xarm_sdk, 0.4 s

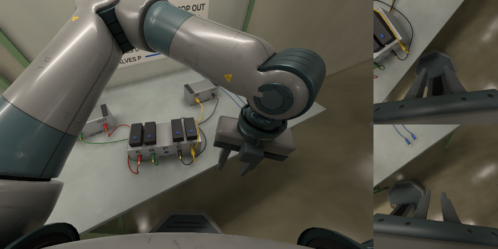R 343 -479 1057, 0 0 -100, -24 -97 0, 29. L 280 -121 956, -1 0 -100, -24 -97 0, 48. Base. Camera 130 -4 1320, 63 1 -77, 2 -100 0
right.set_servo_cartesian([343.4, -479.2, 1056.8, 179.9, 0.0, -13.8])
right.set_gripper_position(195)
left.set_servo_cartesian([280.3, -121.4, 956.1, -180.0, 0.5, -14.1])
left.set_gripper_position(321)
base.move(0.0, 0.0, 0.0)

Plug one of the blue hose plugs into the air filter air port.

right.set_servo_cartesian([343.1, -477.9, 1057.6, 179.8, 0.0, -13.8])
left.set_servo_cartesian([280.1, -120.2, 956.4, -180.0, 0.4, -14.1])
base.move(-21.8, -5.6, -11.6)
